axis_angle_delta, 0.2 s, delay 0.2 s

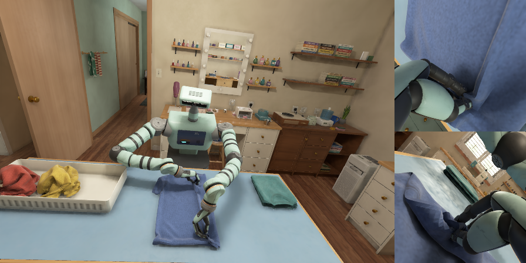R 424 24 832, 0 42 -91, 0 91 42, 0, tips 12 40 101, 18 48 106, 1 46 105. L 729 51 827, 42 38 -82, 0 91 42, 0, tips 14 -39 102, 18 -49 106, 3 -40 103. Base. Camera 1221 -96 1514, -91 11 -41, 7 99 11

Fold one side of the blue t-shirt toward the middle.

right position: 0.0 0.0 0.0; gripper: 1.7; thumb: 0.1 -1.8 0.4; index: -0.1 0.4 -0.1; middle: 0.3 0.6 -0.1
left position: 0.0 0.0 0.0; rotation: -0.55 -0.81 -0.19 0.1; gripper: 1.5; thumb: -0.2 1.5 0.3; index: 0.0 -0.2 -0.1; middle: 0.1 -1.4 0.3
